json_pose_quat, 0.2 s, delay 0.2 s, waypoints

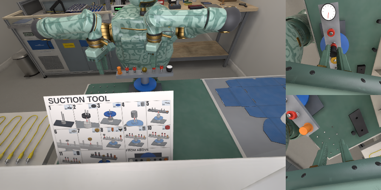R 420 -202 212, 0 -1 -100, 94 -34 0, 30. L 376 44 202, 0 0 -100, 94 -34 0, 17. Base. Camera 986 -5 577, -72 -2 -70, 2 100 -5
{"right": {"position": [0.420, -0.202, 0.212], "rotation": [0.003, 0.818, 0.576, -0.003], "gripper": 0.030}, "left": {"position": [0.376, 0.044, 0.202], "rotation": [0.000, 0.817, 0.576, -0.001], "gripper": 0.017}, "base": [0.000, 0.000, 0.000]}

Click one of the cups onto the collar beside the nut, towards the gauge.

{"right": {"position": [0.420, -0.202, 0.211], "rotation": [0.003, 0.818, 0.576, 0.004]}, "left": {"position": [0.376, 0.044, 0.210], "rotation": [0.006, 0.817, 0.576, -0.002], "gripper": 0.009}, "base": [0.000, 0.000, 0.001]}
